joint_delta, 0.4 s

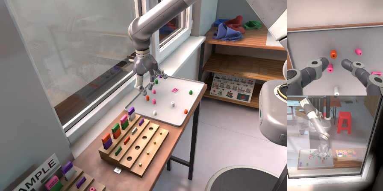R joints 33 42 49 97 160 -71 -30, 628 12 71, -1 -5 -100, -17 -98 5, 25, tips 0 -25 176, 30 125 157, 0 23 178, -30 122 159. Torso joints 731. Camera 271 692 552, 40 -72 -56, -90 -44 -8

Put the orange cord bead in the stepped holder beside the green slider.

R521539532501453496529501t500501500i500500500m500500500r500503497
